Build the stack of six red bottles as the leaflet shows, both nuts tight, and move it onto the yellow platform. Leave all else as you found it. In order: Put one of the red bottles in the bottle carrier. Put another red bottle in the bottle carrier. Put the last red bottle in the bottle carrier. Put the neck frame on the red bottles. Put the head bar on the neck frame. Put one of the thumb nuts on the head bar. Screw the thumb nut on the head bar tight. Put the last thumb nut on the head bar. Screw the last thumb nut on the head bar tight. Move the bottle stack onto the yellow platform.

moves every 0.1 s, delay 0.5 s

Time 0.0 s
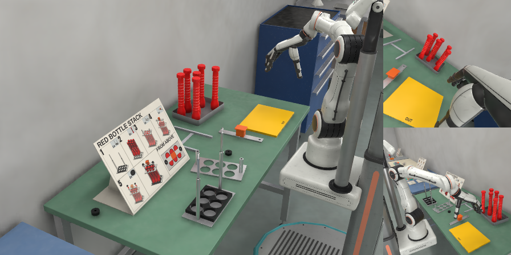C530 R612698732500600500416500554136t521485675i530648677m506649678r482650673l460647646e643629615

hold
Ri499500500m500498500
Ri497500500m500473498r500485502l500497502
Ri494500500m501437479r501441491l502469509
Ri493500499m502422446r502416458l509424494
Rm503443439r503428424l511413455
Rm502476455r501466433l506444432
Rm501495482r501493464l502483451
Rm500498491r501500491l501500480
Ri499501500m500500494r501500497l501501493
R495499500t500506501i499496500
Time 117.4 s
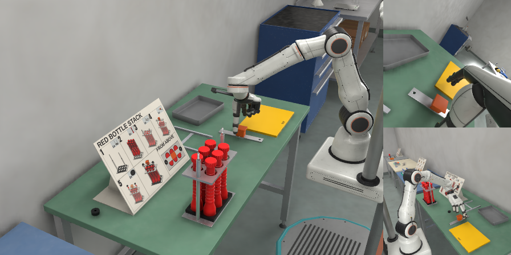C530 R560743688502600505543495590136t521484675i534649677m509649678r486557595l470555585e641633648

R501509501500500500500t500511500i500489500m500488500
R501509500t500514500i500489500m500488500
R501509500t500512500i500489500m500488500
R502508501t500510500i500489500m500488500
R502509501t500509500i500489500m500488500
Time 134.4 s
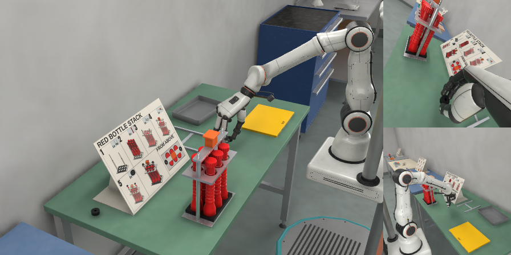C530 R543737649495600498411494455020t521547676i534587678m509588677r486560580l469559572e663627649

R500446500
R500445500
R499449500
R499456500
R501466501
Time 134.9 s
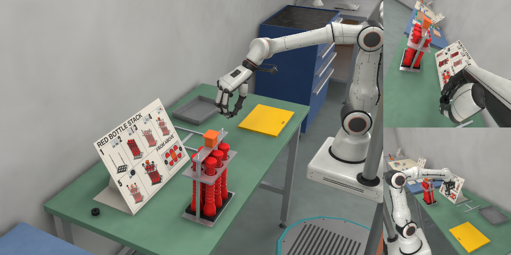C530 R543707649495600498411494455019t521547676i534587678m509588677r486560580l469559572e673627647

R502473501
R501482501
R501490500
R501496500
hold
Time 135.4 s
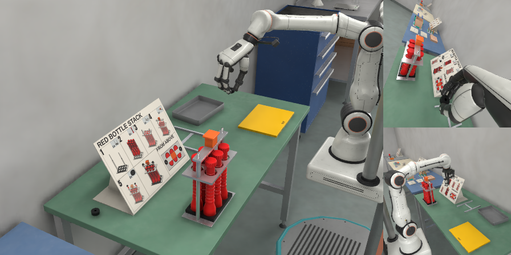C530 R542680649495600498411495455019t521547676i534587678m509588677r486560580l469559572e673627647

Rt503527490i497484494r500501499
hold
hold
B499503500
B498509500
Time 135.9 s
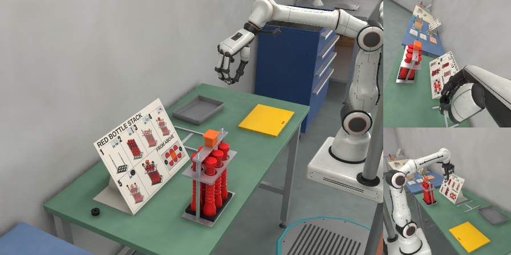C530 R542671649495600498411495455019t521547676i534587678m509588677r486560580l469559572e672627647

B497516500
R500499499 B496522500
B495527500
B493534500
B492539501
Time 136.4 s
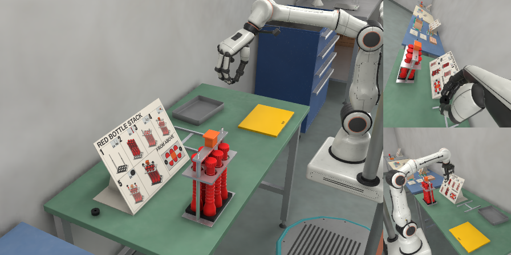C530 R542671649495600498411495455019t521546676i535586678m509588677r486561579l469559572e672627647

B491544501
B490550500
B489555500
B488557500
B487560500
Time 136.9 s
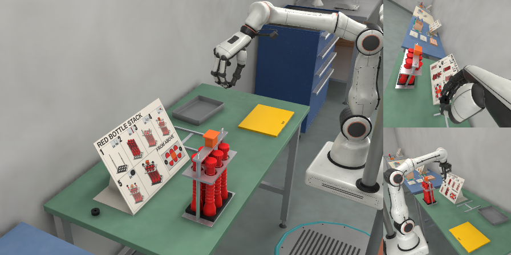C530 R537671637495600498411495455019t521546676i535586677m509588677r486561579l469559572e667627635

B486564501
B486567501
B486569500
B486571500
B485572501
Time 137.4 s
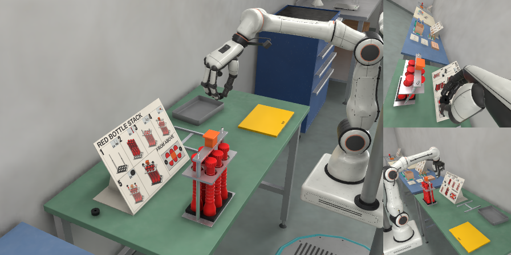C530 R527671610495600498411495455019t521546676i535586677m509588677r486561579l469559572e656627608

B485572501
B485571500
B486571500
B486568501
Rt504528490i496485495 B486567501
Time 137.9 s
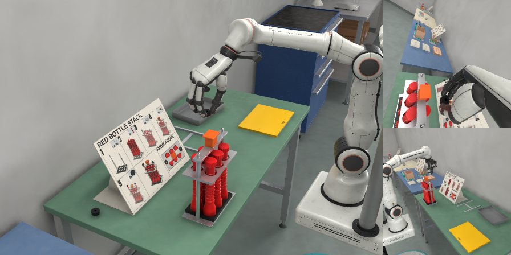C530 R513671575495600498411495454019t521546676i535586677m509588677r486561579l469559572e643627573

B487564500
B488562500
B488558500
B489554500
B490549500
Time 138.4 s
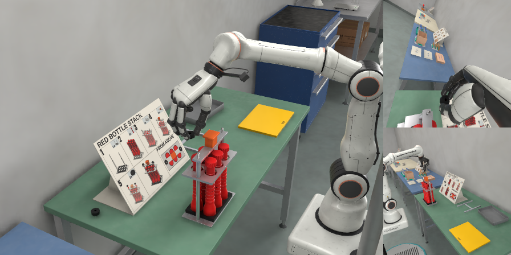C530 R499671538495600498411495454019t521546676i535586677m509588677r486561579l469559572e628627536

B491545501
R501500500499500500500 B492538501
R502499501 B493533500
B494528500
B496522500
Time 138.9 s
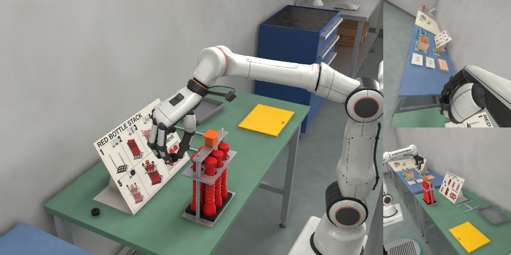C530 R487671506496600498411495454020t522546676i533587678m509588677r486561579l469559572e616627505

B497515500
B498509500
hold
hold
hold
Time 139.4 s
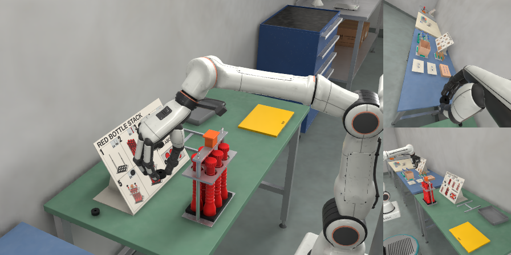C530 R480671488495600497411495454020t522546676i533587678m509587677r486561579l469559572e609627486

hold
R504499507t502528490
R509498516
R515497530
R520496541
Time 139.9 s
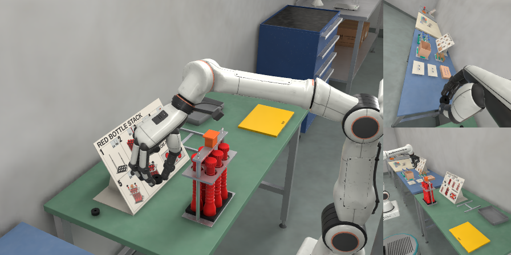C530 R478671482496600497411495454020t522546676i533587678m509587677r486561579l469559572e607627482

R524496547
R525496549
R524498549500499499500
R524499550501498499500
R524498550501496498500
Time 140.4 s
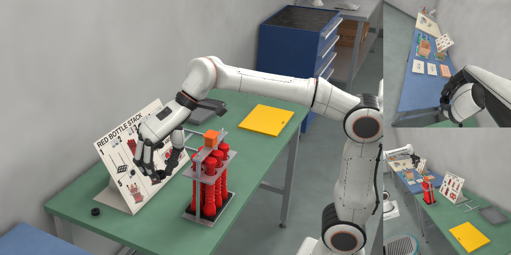C530 R481671489495600497411494454020t522546676i533587678m509588677r486561579l469559572e609627481

R524497549501493498500
R524497550500490499500
R525499550500489499500
R524503550500488498500
R523508548501488498500
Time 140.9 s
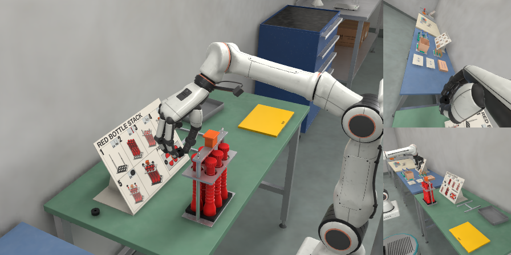C530 R494669515494600497412493453020t521546676i533587678m509588677r486561579l469559572e609627482

R524511549501488498500
R527512549500489498500
R527514549500490498500
R526514546500491498500
R523514542
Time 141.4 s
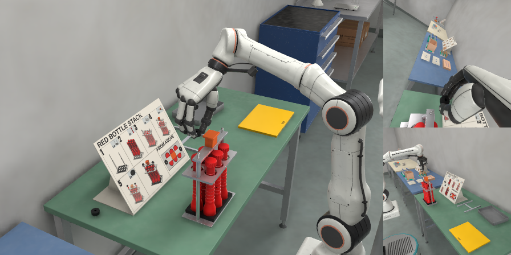C530 R507668542494600496422493438020t522546676i533587678m509588677r486561579l469559572e600628493

R520515538500498498500
R518514531t502527491
R514512523
R509509512
R505507505
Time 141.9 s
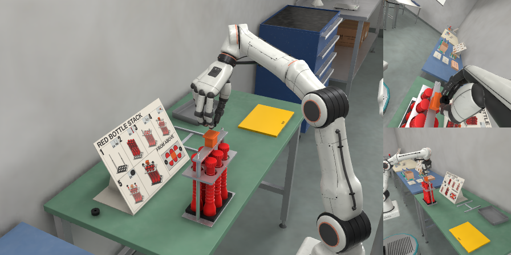C530 R520675568495600495436493424020t522546676i533587678m509588677r486561579l469559572e592634512

R502503501
hold
hold
hold
hold
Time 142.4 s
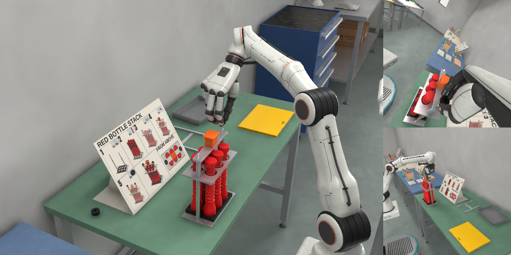C530 R528682583496600494437493423020t521546676i533587678m509587677r486561579l469559572e591640523

hold
R501499498
hold
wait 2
R501502498501500500500
R501505497
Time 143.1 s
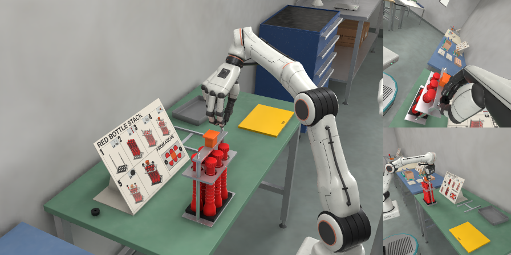C530 R529683583497600495437494423020t521546676i533587678m509587677r486561579l469559572e591640523

R501507498
R502508499
R502508499
R501508499
R500509499
R500505499
